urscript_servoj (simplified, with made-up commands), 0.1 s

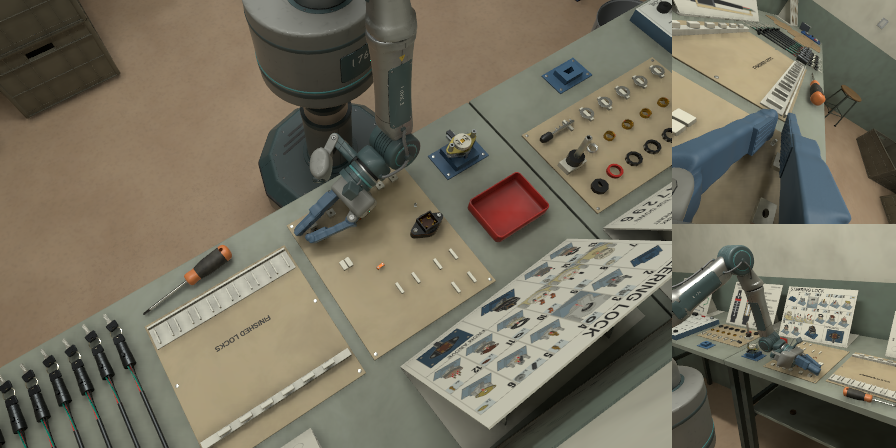R joints 28 56 113 -104 65 -24, 413 -450 28, -14 -92 -37, -98 7 19, 10. Torso joints 165. Camera 792 -682 964, -33 28 -90, 72 69 -5
servoj([0.4890, 0.9728, 1.9678, -1.8228, 1.1325, -0.4149])
rq_move(227)
set_torso([0.165])

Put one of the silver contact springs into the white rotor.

servoj([0.4898, 0.9809, 1.9655, -1.8276, 1.1330, -0.4070])
